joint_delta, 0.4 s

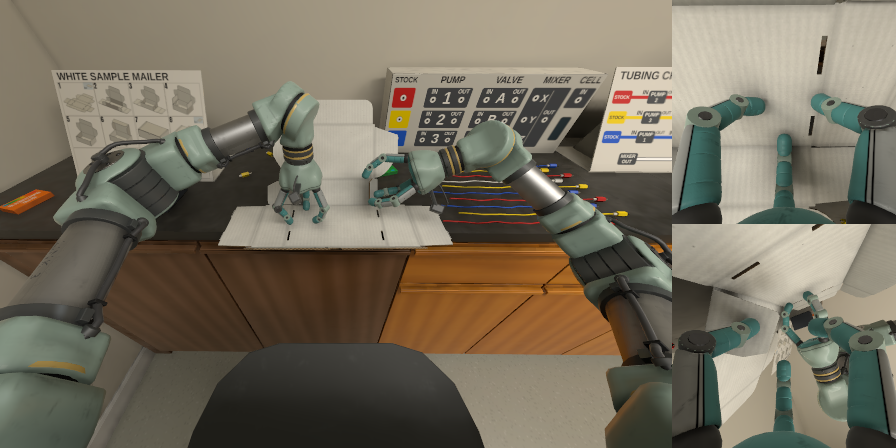R joints 70 43 -51 96 -90 78 83, 542 -89 80, 12 86 -49, -55 47 69, 58, tips 0 -37 147, 32 19 146, -32 18 147. L joints 93 20 -78 86 -136 131 139, 529 77 15, 0 1 -100, -50 87 1, 52, tips 0 40 145, 27 -15 144, -27 -15 144. Torso joints 293. Base. Head 0 43. Camera 105 0 379, 73 0 -68, 0 -100 0

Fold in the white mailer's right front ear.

R493597520480568578458501t500500500i500500500m501500500 L480502504505495485508512t500500501i507495503m493495503 B500500500
